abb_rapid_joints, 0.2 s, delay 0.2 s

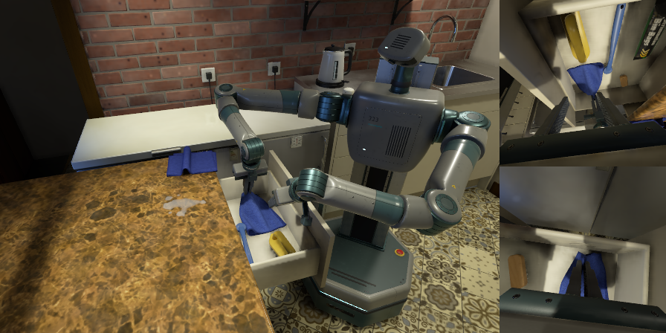R joints 103 77 -116 130 86 -96 8, 368 -467 79, -22 -22 -95, -71 71 0, 7. L joints 79 -6 -68 69 -72 87 -61, 512 -252 208, -47 -47 -74, 71 -71 0, 70. Torso joints 545. Camera 1246 28 859, -73 -40 -55, -47 88 -1
T_ROB_R: MoveAbsJ [103.2,76.6,-116.4,129.7,85.7,-95.7,8.0], vmax, fine, tool0;
T_ROB_R: g_MoveTo 6.6;
T_ROB_L: MoveAbsJ [78.7,-5.6,-68.3,69.0,-72.0,86.7,-61.1], vmax, fine, tool0;
T_ROB_L: g_MoveTo 69.6;
Set_torso [545.1];

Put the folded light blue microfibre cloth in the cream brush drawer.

T_ROB_R: MoveAbsJ [105.1,80.4,-114.0,131.2,86.6,-92.8,5.6], vmax, fine, tool0;
T_ROB_R: g_MoveTo 4.3;
T_ROB_L: MoveAbsJ [78.7,-5.6,-68.3,69.0,-72.1,86.7,-61.1], vmax, fine, tool0;
